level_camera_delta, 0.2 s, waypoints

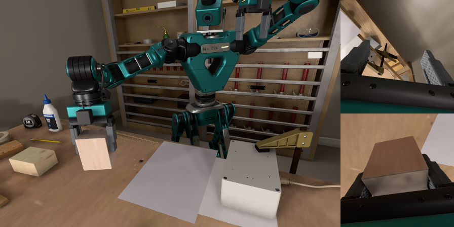R -216 275 439, 1 99 -14, 100 0 2, 81. L 289 23 727, 0 100 0, 94 0 33, 94. Camera 1250, -2 39 92, 100 6 0

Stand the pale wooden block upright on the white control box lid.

R513468500500499500490 L500500500
